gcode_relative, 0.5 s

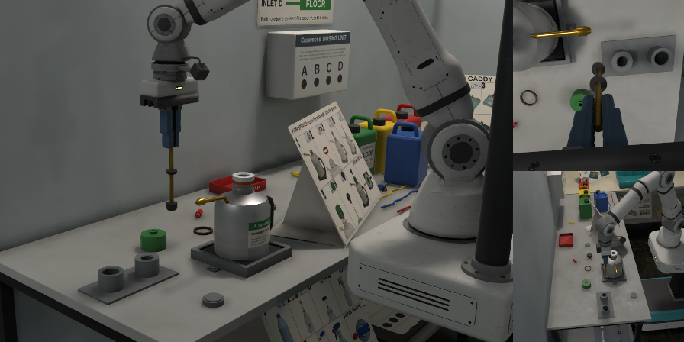R 519 282 1031, 0 0 -100, 0 100 0, 7. Base. Camera -383 1139 1309, 60 -75 -26, -78 -63 2

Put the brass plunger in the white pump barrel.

G91 G1 X-30.7 Y-80.2 Z65.9 A0.0 B0.0 C0.0 S0.3
